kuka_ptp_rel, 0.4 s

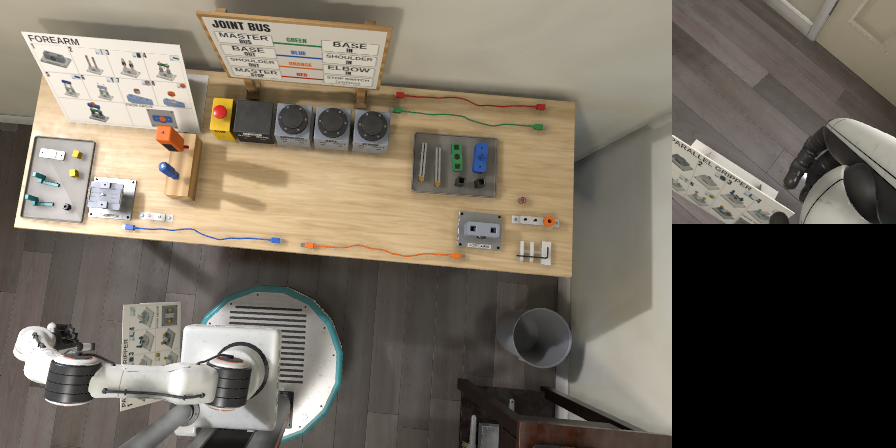R joints -84 52 89 1 36 -26, 77 584 546, -4 -47 -88, -8 88 -47, 16, tips 25 40 155, 24 94 157, 9 61 105, -14 57 94, -31 56 85. Torso joints 357. Base. Camera 319 -272 2205, 14 1 -99, 5 -100 0

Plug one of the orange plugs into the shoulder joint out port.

PTP_REL {A1 6.53, A2 -13.96, A3 7.75, A4 2.28, A5 4.21, A6 -6.72}
